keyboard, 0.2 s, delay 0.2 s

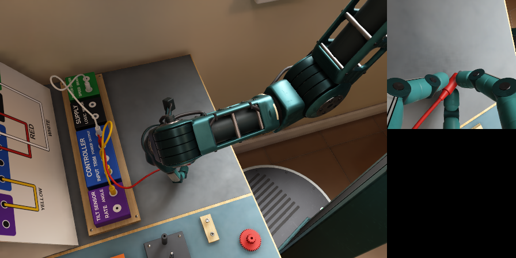R 24 716 347, 33 93 16, 81 -19 -56, 10, tips 0 -13 152, 13 7 152, -11 6 151. Base. Camera 757, 5 85 52, 100 -6 0

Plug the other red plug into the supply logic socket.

> a2 r6 w1 k1 e2 j3 x10
